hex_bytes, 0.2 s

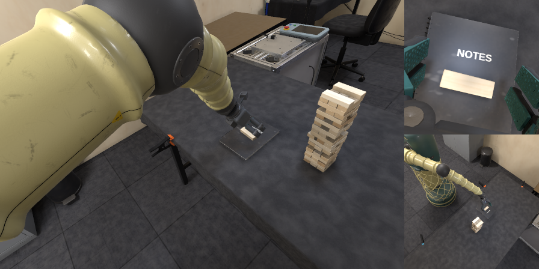R 115 589 637, 47 82 32, 56 0 -83, 103. Camera 648, -10 69 72, 99 14 0

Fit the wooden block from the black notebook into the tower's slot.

7D37FB852800800800152
